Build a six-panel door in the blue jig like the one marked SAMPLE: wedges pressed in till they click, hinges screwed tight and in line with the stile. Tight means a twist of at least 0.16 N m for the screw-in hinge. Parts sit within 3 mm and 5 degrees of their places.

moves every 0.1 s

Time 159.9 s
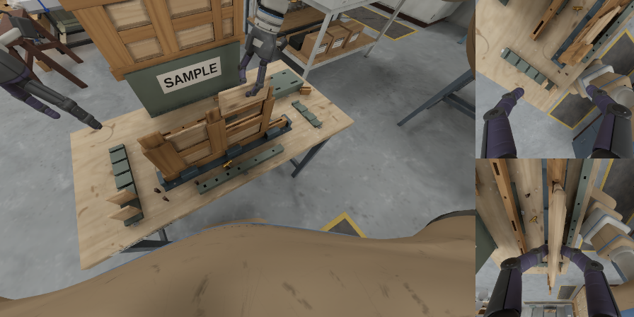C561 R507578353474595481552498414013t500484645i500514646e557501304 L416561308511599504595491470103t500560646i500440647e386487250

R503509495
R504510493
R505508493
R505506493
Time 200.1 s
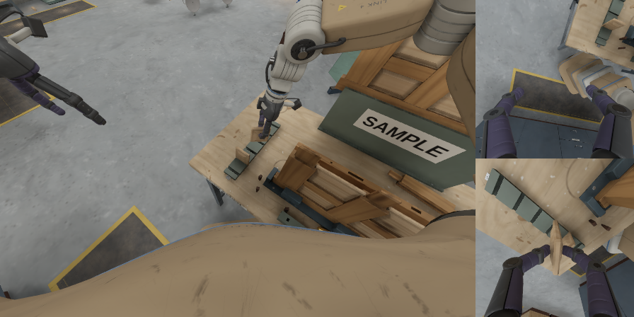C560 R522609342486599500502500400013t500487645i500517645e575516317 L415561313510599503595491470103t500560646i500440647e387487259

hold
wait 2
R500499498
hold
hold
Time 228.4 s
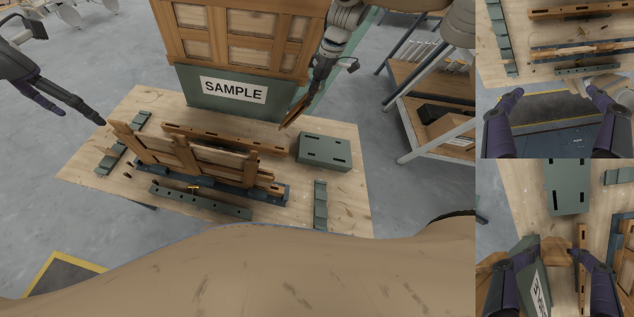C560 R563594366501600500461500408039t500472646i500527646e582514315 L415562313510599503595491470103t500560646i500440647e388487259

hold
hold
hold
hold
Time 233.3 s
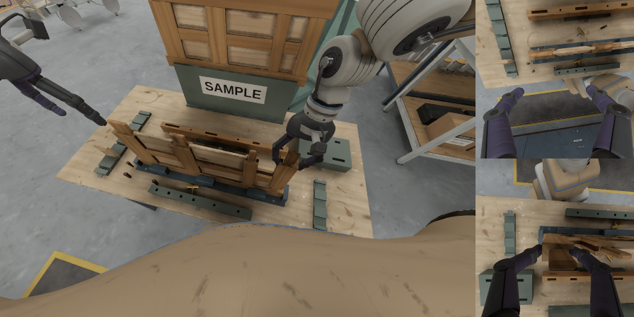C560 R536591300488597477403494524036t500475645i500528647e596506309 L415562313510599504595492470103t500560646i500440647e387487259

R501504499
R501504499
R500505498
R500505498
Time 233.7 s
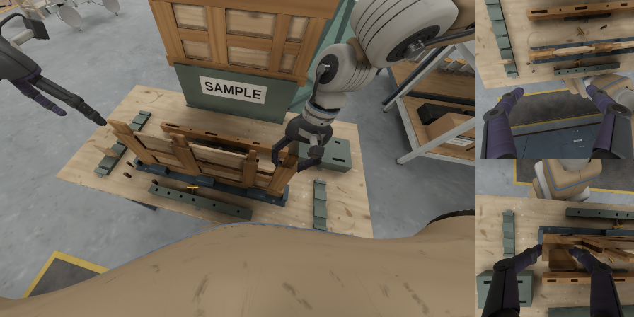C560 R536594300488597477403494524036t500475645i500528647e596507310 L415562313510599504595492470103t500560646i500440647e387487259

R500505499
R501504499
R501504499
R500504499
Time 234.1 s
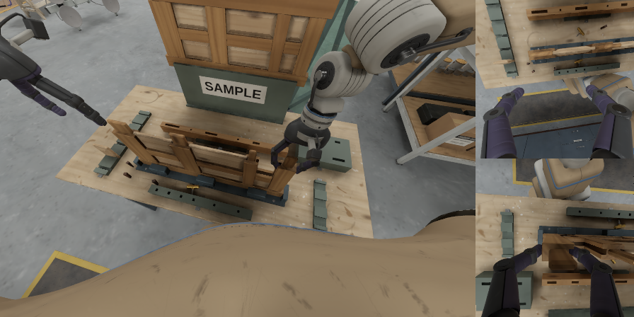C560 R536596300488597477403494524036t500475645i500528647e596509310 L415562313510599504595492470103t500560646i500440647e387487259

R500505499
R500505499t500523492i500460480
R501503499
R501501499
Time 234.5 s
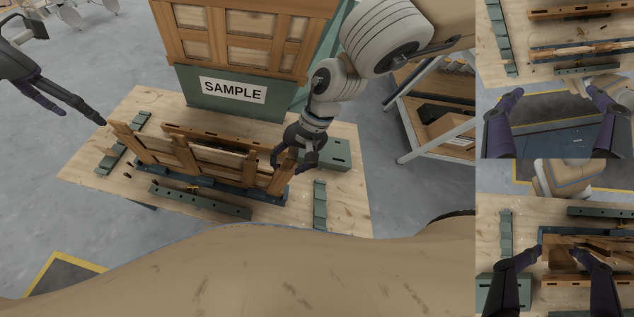C560 R536599300488597477403494524036t500475645i500528647e595511311 L415562313510599504595492470103t500560646i500440647e387487259

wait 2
R500500499t500514496i500474491
R499501499t500502499i500495499
R499503499t500498500i500502500
R498505499t500496500i500504500e495501502
R498507499t500492500i500509500
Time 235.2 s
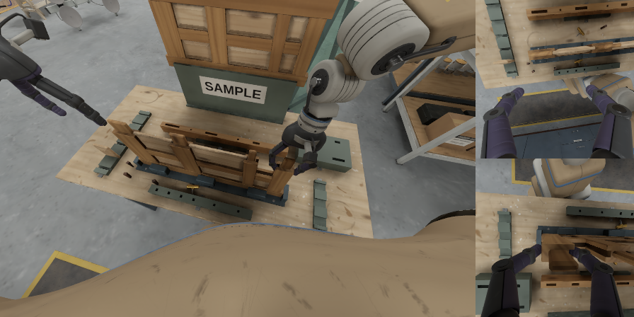C560 R535599300488597477403493524040t500472645i500528646e594511312 L415562313510599504595492470103t500560646i500440647e387487259

R499508499t500486501i500516501
R499505499t500486500i500514500
Rt500493501i500506500
Rt500499500
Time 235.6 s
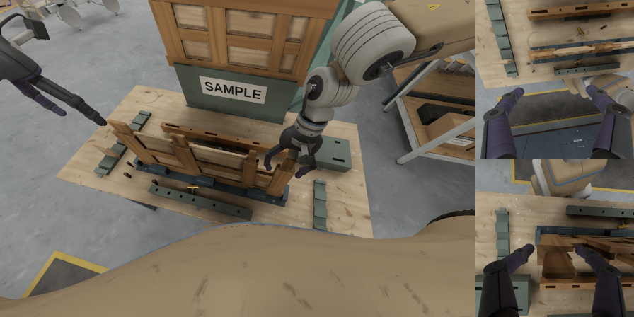C560 R535602300488597477403494524069t500457646i500543647e593512312 L415562313510599503595492470103t500560646i500440647e387487259

Ri500498500
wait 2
R501499499
R502499499
hold
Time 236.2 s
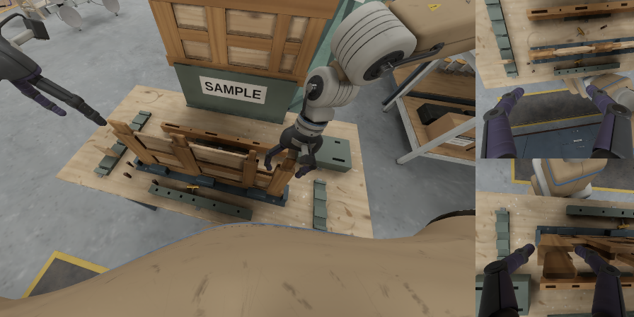C560 R535602300488597477403494524066t500458646i500541647e594512312 L415562313510599504595492470103t500560646i500440647e387487259

hold
hold
R500488500
R501477502
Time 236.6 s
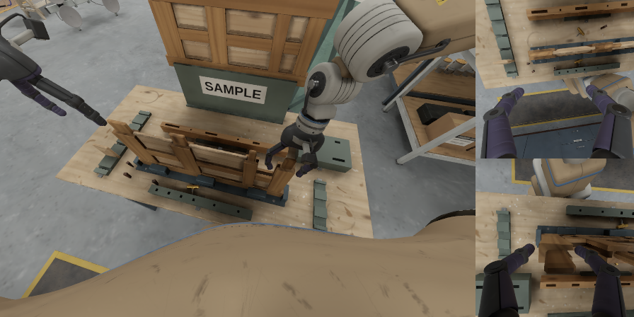C560 R535599301488597477403494524066t500458646i500541647e594511312 L415562313510599503595492470103t500560646i500440647e387487259

R503469504
R504468505
R503478504
R501491501
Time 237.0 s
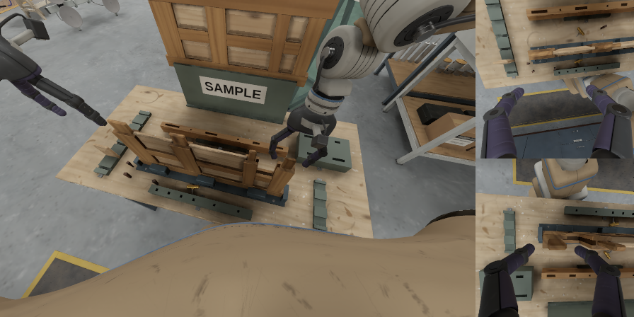C560 R536589303488597477403493524066t500458646i500541647e597505308 L415562313510599504595492470103t500560646i500440647e387487259

hold
hold
R507503518502500498500 L486514505499486503500t500494500i500505499
R513506537505500497500e493498501 L471530511499473505500t500488500i500511499
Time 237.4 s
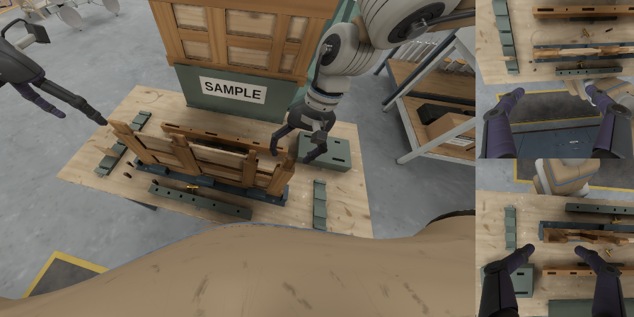C560 R537590308489597479403495524066t500458646i500541647e596505309 L411566315507600504598494482098t500557646i500443647e386488261

R516508550507500496500 L463540515499465506500i500511500
R516508552509500495500 L460541516500463507500t500492500i500512500
R515507546511500494500 L461540515502463507500t500496500i500513500
R513505538514500493500 L461541515503463507500t500496500i500512500
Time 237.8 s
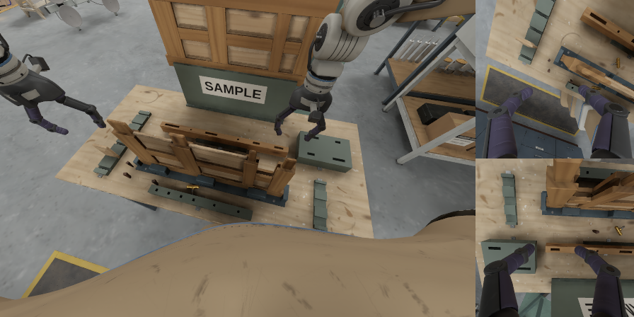C560 R544593328496599491403498523066t500458646i500541647e593504309 L395583321496600504594502533073t500547646i500458646e384497266

R509502522510500495500 L461541515504463507500t500495500i500512500
R504500508 L463541516505464507500t500493500i500512500
R502499501502500499500 L465543518506464507500t500492500i500511500
L468545519507465507500t500489500i500505500e504539523
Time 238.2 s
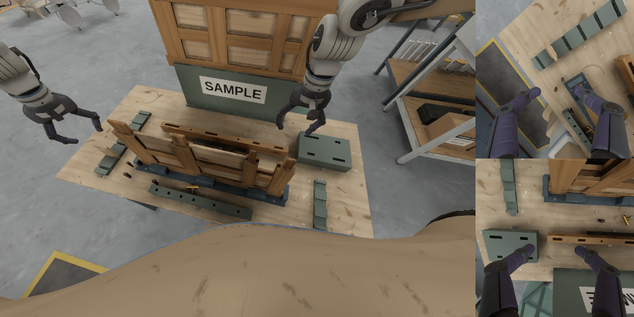C560 R545594332500600497403500523066t500458646i500541647e591504310 L380600329485599505566506574052t500539646i500471647e383509274

L471547520508465507500t500488500i500504500e506546523
L474548520509467507500t500497500i500505499
L480544517508474506500t500490498i500519495
L487537512506481504500t500496499i500505499e515538516
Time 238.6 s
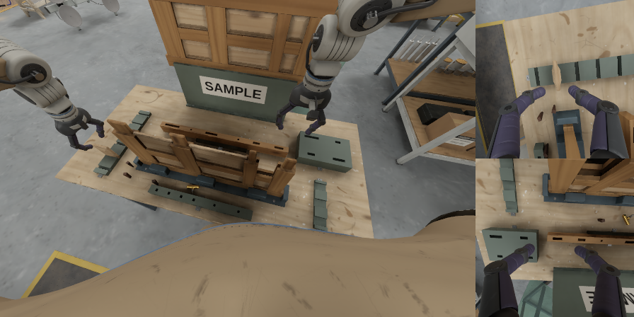C560 R545594332500600498403500523066t500458646i500541647e591504310 L370620336475597505530502595030t500528645i500481644e387526283

L494522506504490502500t500486497i500514496
L498507501t500501501i500490503
hold
L501498498501500501500
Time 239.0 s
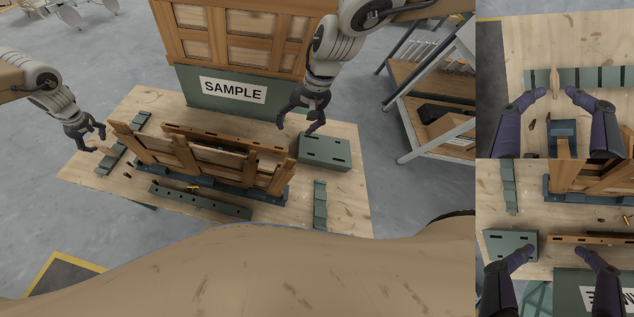C560 R545594332500600498403500523066t500458646i500541647e591504310 L368624338474596506524500597033t500526646i500476646e389532284

hold
Li500498500
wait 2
L501497499
L500496500
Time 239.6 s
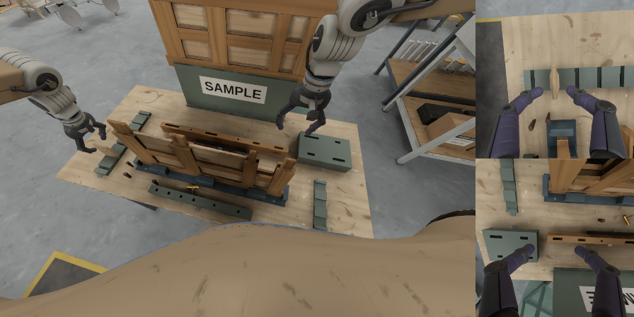C560 R545594332500600498403500523066t500458646i500541647e591504310 L368624338473596507524500597038t500527646i500473647e389532284

hold
hold
L499508498
L497517498
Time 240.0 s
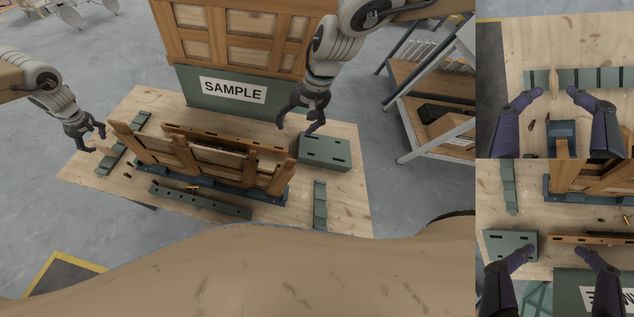C560 R545594332500600498403500523066t500458646i500541647e591504310 L368624338473596507524500597038t500527646i500473647e389533285

L496519498
L496516499
L497514499
L497512499
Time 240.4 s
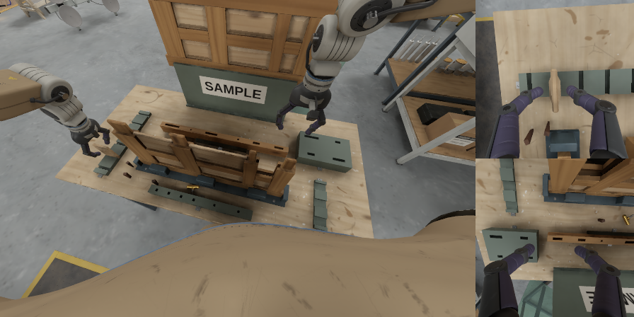C560 R545594332500600498403500523066t500458646i500541647e591504310 L366632338473596506524501597038t500527646i500473647e391539286

L499506499
hold
hold
Lt500495500i500505500
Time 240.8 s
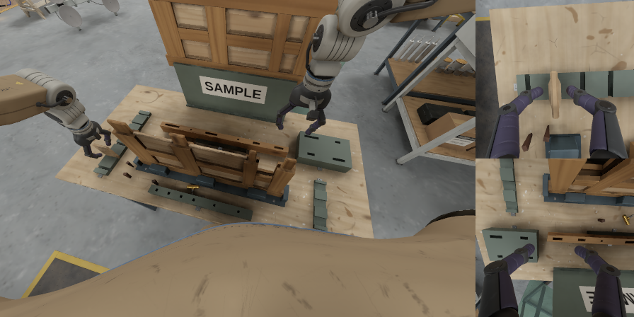C560 R545594332500600498403500523066t500458646i500541647e591504310 L365635338473596506524500597038t500527646i500473647e392540286

hold
Li500505500
Lt500495500i500505500
Li500505500
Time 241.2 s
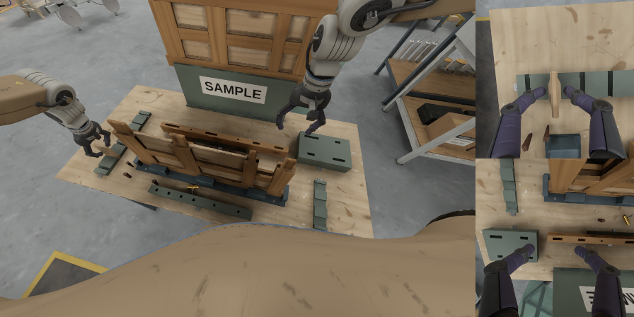C560 R545594332500600498403500523066t500458646i500541647e591504310 L365634338473596507524500597027t500522646i500478647e392540286

Lt500495500i500505500
Lt500495500i500505500
Li500505500
Lt500500501i500501500
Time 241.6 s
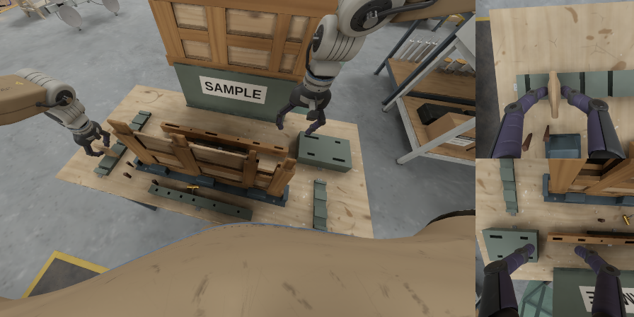C560 R545594332500600498403500523066t500458646i500541647e591504310 L365634338473596507524500597017t500517646i500483647e392540286

Lt500491496i500516493
Lt500480490i500529484
Lt500473485i500538477
L501496498i500536478
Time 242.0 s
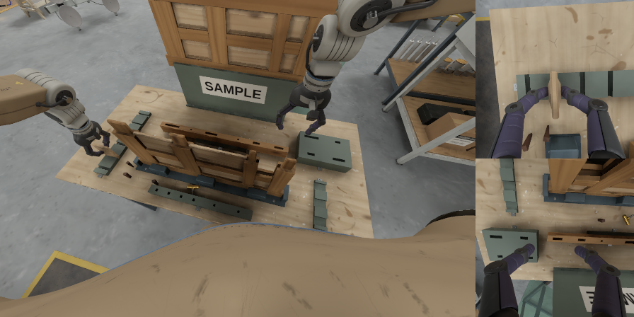C560 R545594332500600498403500523066t500458646i500541647e591504310 L365635338473596507524500597013t500515645i500485646e392540286

L501485498500502500500i500537478
L501470498499505499500
L500456498497508498500
L501452498497509498500
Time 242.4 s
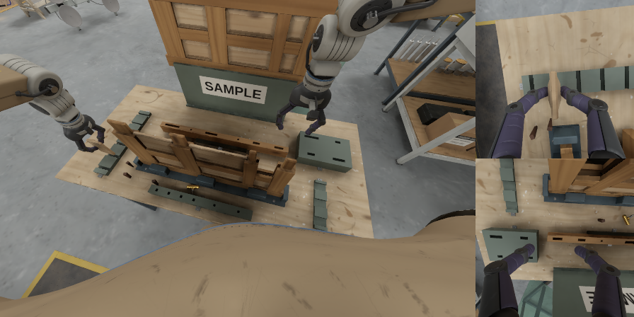C560 R545594332500600498403500523066t500458646i500541647e591504310 L365625338475596507531501595013t500515645i500485646e389533284

L501466498498506499500
L501485498
hold
hold
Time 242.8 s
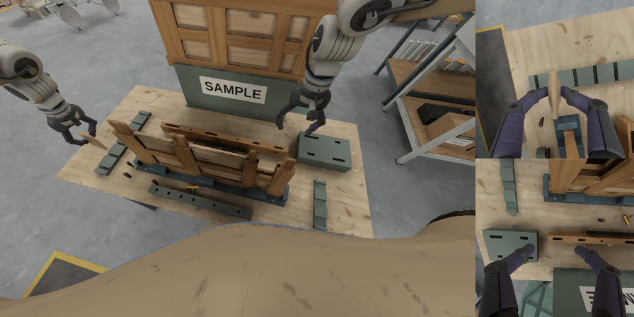C560 R545594332500600498403500523066t500458646i500541647e591504310 L365616338476597507536503593013t500515645i500485646e388528284

B500500499
B500500491
B500500476
B500501460
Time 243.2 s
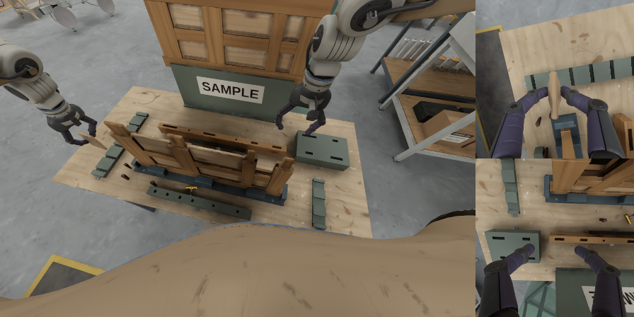C560 R545594332500600498403500523066t500458646i500541647e591504310 L365616338476597506536503593013t500515645i500485646e388528284

B500501446
B500501436
B500501430
B500501430
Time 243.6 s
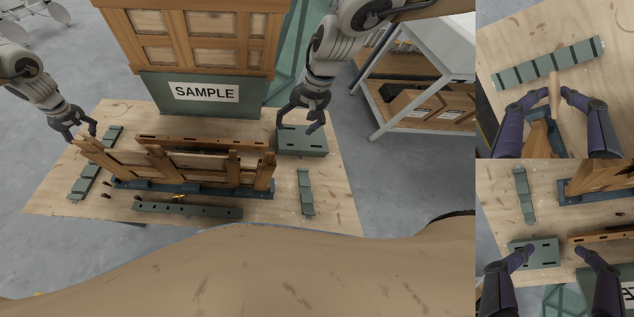C560 R545594332500600498403500523066t500458646i500541647e591504310 L365616338476597506536503593013t500515645i500485646e388528283

B500501434
B501501444
B501501456
B500500473
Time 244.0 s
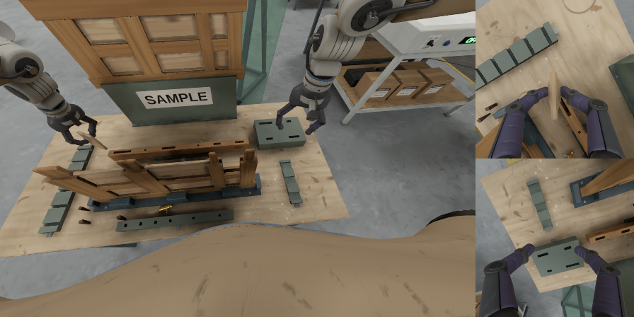C560 R545594332500600498403500523066t500458646i500541647e591504310 L365616338476597506536503593013t500515645i500485646e388528284

hold
R500499498
hold
hold
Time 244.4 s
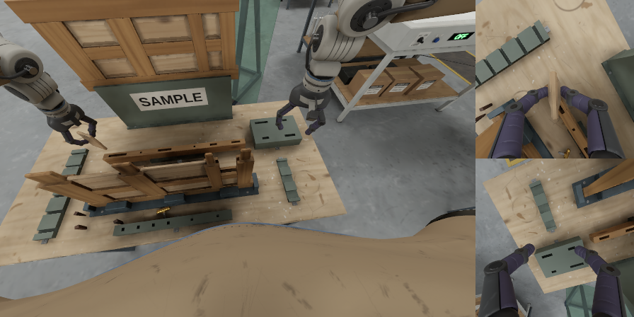C560 R545594332500600498403500523066t500458646i500541647e591504310 L365616338476597506536503593013t500515645i500485646e388528284

hold
hold
L523488492497515498500
L545478486494530495500
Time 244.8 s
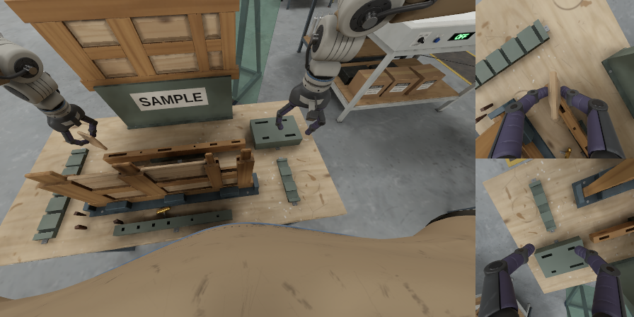C560 R545594332500600498403500523066t500458646i500541647e591504310 L368615337477597507542504591013t500515645i500485646e387526282

L556472482493537494500
L556473481493537494500
L556473482494537494500
L556473483495537494500
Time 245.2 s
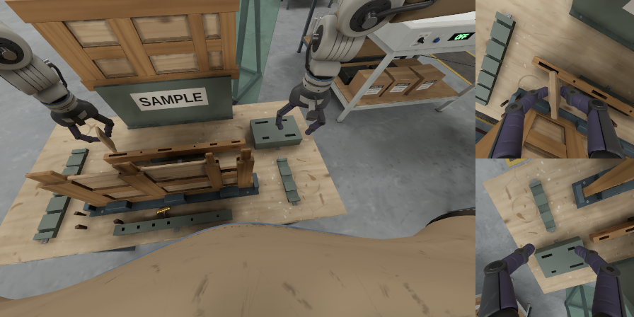C560 R545594332500600498403500523066t500458646i500541647e591504310 L391604331489599507582505556013t500515645i500485646e384516278

L556473483496536494500
L556473482497535494500
L557472481498534494500
L556473481499531494500e512483502
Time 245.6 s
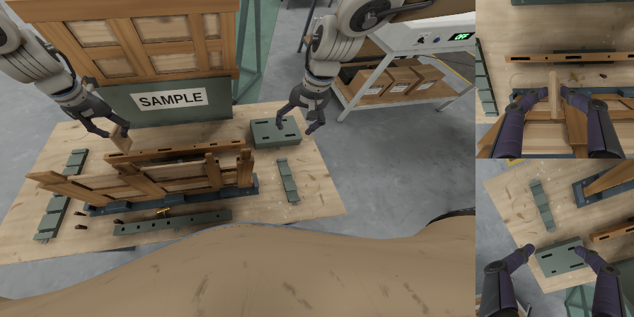C560 R545594332500600498403500523066t500458646i500541647e590504310 L414594325499600507599500511013t500515645i500485646e386509276

L557473481499530494500e515481503
L556473482500529495500
L556472482501527495500
L556472482501525495500
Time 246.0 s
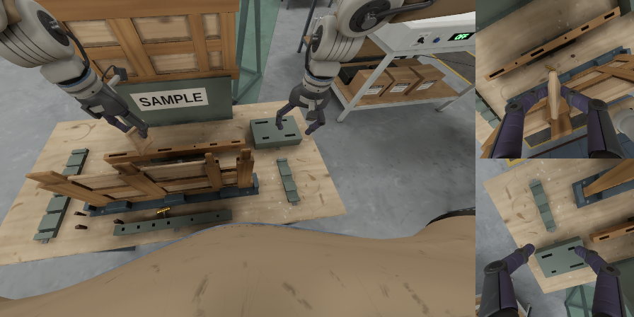C560 R545594332500600498403500523066t500458646i500541647e590504310 L436583318508599507595494470013t500515645i500485646e392501277

L556472482501524495500
L556472482502523495500
L556472481503522496500
L555472481503521496500
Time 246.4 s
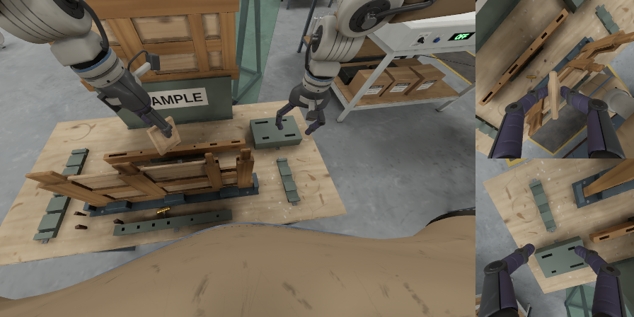C560 R545594332500600498403500523066t500458646i500541647e590504310 L459572311516599506580491441013t500515645i500485646e402494279

L554473482503521496500
L554476482504522495500e531486502
L555486482505527494500e529491504
L551499483507530494500
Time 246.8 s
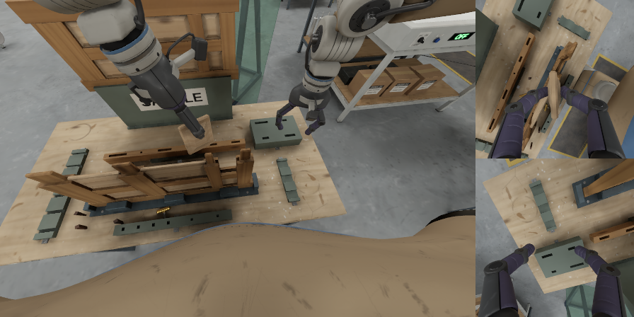C560 R545594332500600498403500523066t500458646i500541647e590504310 L482564305523597505556491417013t500515645i500485646e414488281

L536517488508530494500
L521531492508527494500
L508532496506521495500
L502525497504514496500
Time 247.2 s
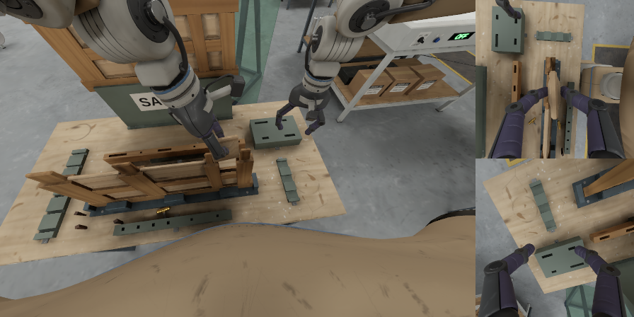C560 R545594332500600498403500523066t500458646i500541647e590504310 L493574301531595505521498402013t500515645i500485646e419494286

L499514498503507498500
L499505498
hold
hold
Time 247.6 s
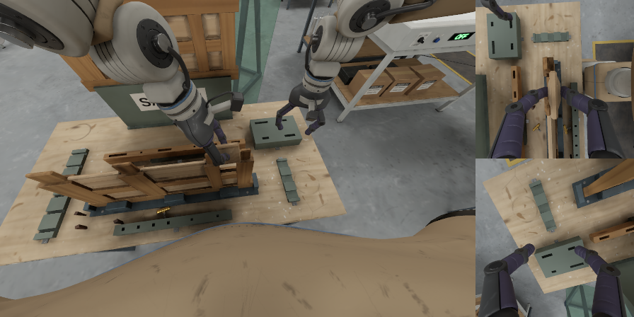C560 R545594332500600498403500523066t500458646i500541647e590504310 L494578301533594505514500401013t500515645i500485646e418497287

hold
hold
L498499499
L497499500
hold
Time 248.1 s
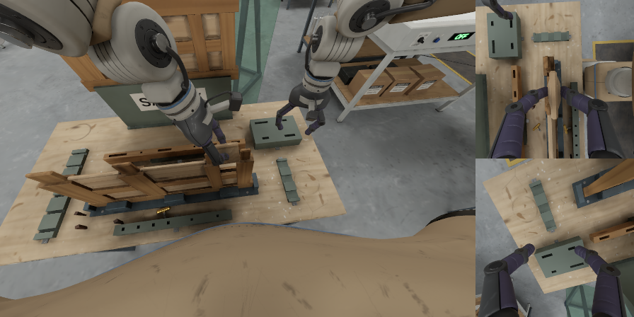C560 R545594332500600498403500523066t500458646i500541647e590504310 L493578301533594505515500401013t500515645i500485646e417497287

L499499499
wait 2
L499500501500501500500
L499501503
L499501505501501500500
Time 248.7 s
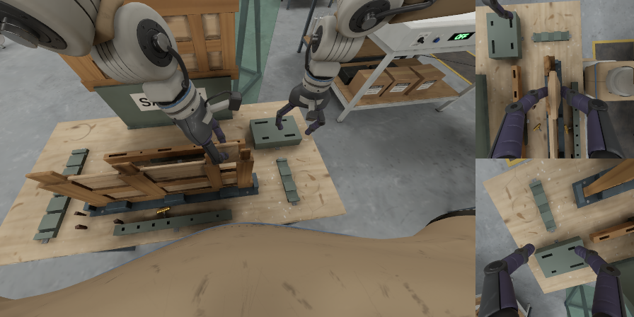C560 R545594332500600498403500523066t500458646i500541647e590504310 L493578302533594505514500401013t500515645i500485646e417497288

L499501505
L499502504
L500502502
L500501501
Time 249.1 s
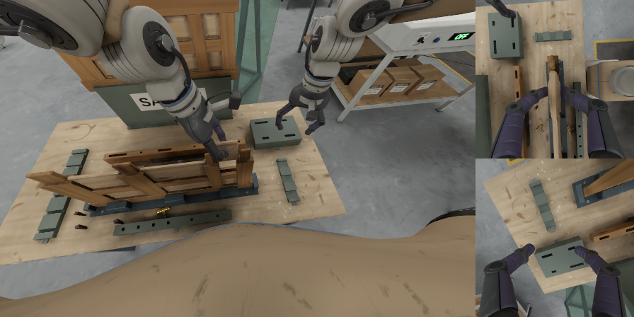C560 R545594332500600498403500523066t500458646i500541647e590504310 L493579304533594505513501401013t500515645i500485646e418498288

hold
hold
hold
L499500498501499500500
L499502499
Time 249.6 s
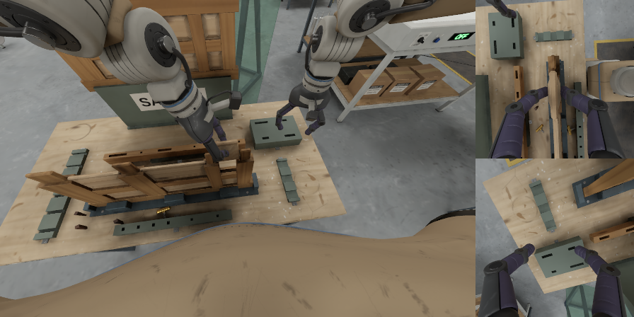C560 R545594332500600498403500523066t500458646i500541647e590504310 L493580305533594506514501401013t500515645i500485646e418498288

L499503499501499499500
L498502498501499499500
L497501498
L499501499500500502500
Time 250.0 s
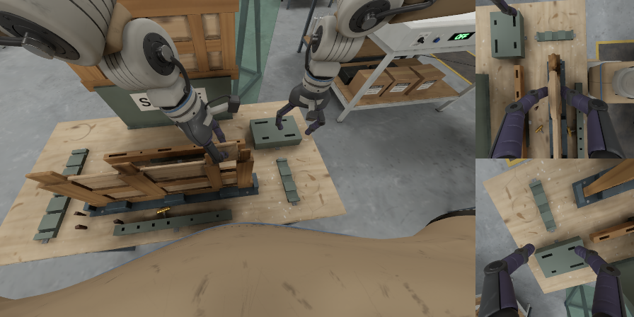C560 R545594332500600498403500523066t500458646i500541647e590504310 L493581305534594507515502401013t500515645i500485646e417499289

L502502499499500504500
L503502499499500505500
L502502499500500505500
L501503499
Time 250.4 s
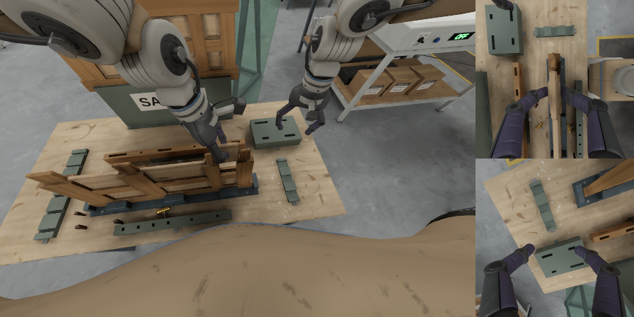C560 R545594332500600498403500523066t500458646i500541647e590504310 L493583305528596506515502401013t500515645i500485646e422498289

L500504499
L499505499
L499505498
L500504498
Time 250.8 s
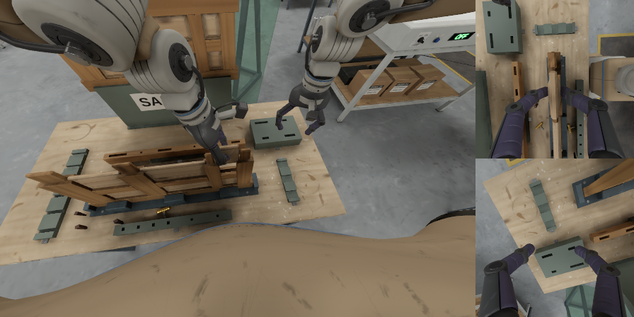C560 R545594332500600498403500523066t500458646i500541647e590504310 L493585305527596506515502401013t500515645i500485646e423499290

hold
hold
hold
L499509499
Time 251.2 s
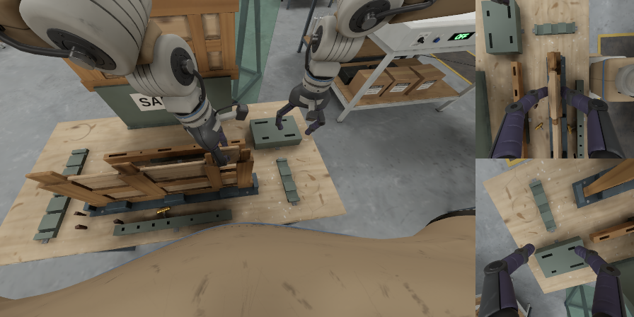C560 R545594332500600498403500523066t500458646i500541647e590504310 L494586305527596506515502401013t500515645i500485646e424500290

L499519499499500500500
L499525499
L499523499
L499518498
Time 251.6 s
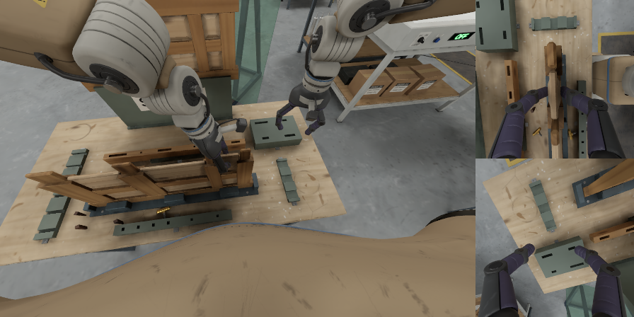C560 R545594332500600498403500523066t500458646i500541647e590504310 L494596305527596505515501401013t500515645i500485646e425506293

L500511498
L499507498
L499506499
L499503499
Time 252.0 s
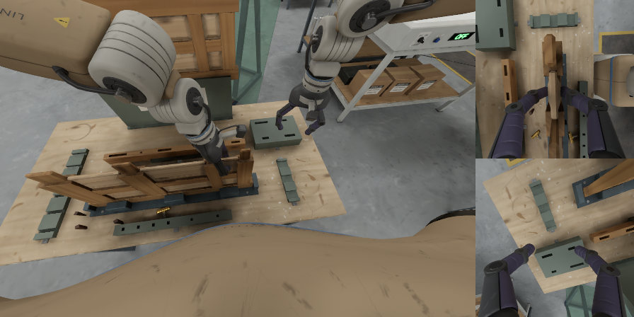C560 R545594332500600498403500523066t500458646i500541647e590504310 L494600305527596505515501401013t500515645i500485646e425509294

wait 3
Lt500487494i500520491
Lt500499500i500501500
Lt500502500i500498500
Lt500504500i500496500
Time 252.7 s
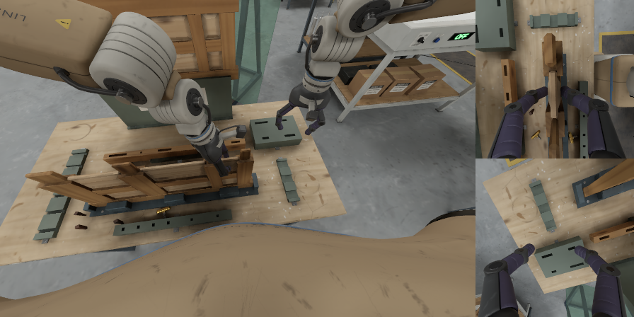C560 R545594332500600498403500523066t500458646i500541647e590504310 L494600305527596505515501401018t500517645i500482646e425509295

Lt500509500i500491500
Lt500511500i500490500
Lt500507500i500493500
Lt500503500i500497500
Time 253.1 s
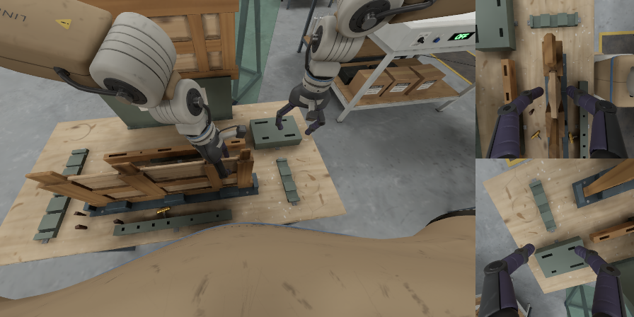C560 R545594332500600498403500523066t500458646i500541647e590504310 L494600305527596505515501401037t500527645i500474646e425509295

Lt500500501
L499498499
L499496499
L498493498
L495485498
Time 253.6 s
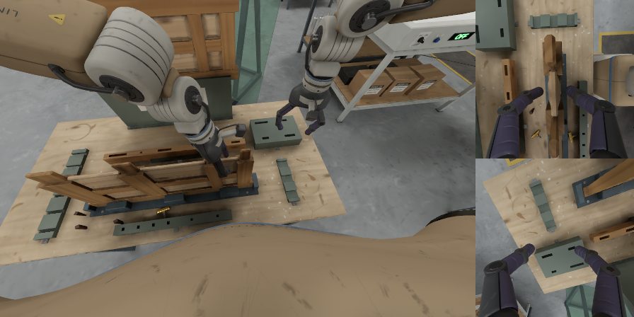C560 R545594332500600498403500523066t500458646i500541647e590504310 L493598304527596505515501401037t500527646i500474646e425508294

L492473497
L492473497
L495484498
L498495499
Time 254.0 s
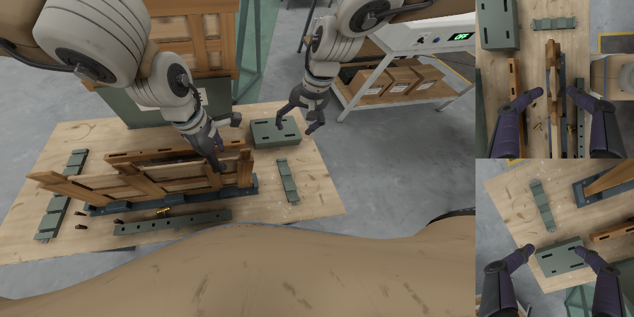C560 R545594332500600498403500523066t500458646i500541647e590504310 L491590304527596506515502401037t500527646i500474646e421503292

hold
hold
L487483497497492502500
L473467496495483505500
